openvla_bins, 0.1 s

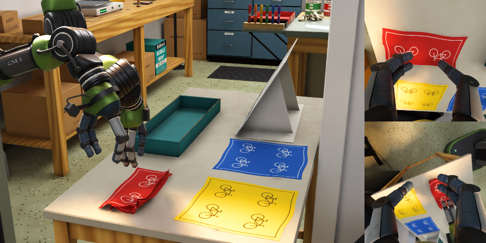R -166 65 1087, 1 94 33, -79 -19 58, 50, tips 0 -34 146, 12 33 147, -12 33 147. L -122 90 1322, 1 94 33, 31 -32 89, 50, tips 0 35 145, 12 -33 147, -12 -33 147. Base. Camera 621, -1 -94 -34

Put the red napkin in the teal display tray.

128 128 128 128 128 128 101 128 128 128 128 128 128 128 128 128 129 135 129 127 128 129 102 128 128 128 128 128 128 128 128 128 128 128 128
